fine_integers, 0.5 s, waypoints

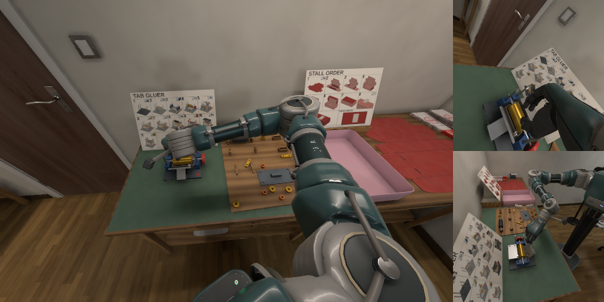R 578 -67 155, 20 -6 -98, 96 19 18, 18, tips 16 31 123, 23 64 124, 6 66 124, -10 40 65, -21 39 58. Base. Head -30 47. Camera 122 -44 620, 59 -34 -73, -50 -86 0
57823,-6663,15543,18783,22706,1140,1839,1596,3136,12272,2341,6355,12450,592,6594,12414,-971,4021,6468,-2149,3948,5828,0,0,0,-5271,8202

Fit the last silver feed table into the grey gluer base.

57161,-6387,14769,11239,28580,-708,2579,1497,2637,12467,2341,6743,12553,624,6687,12531,-1003,4010,6591,-2139,3850,5927,2,3,2,-5266,8200
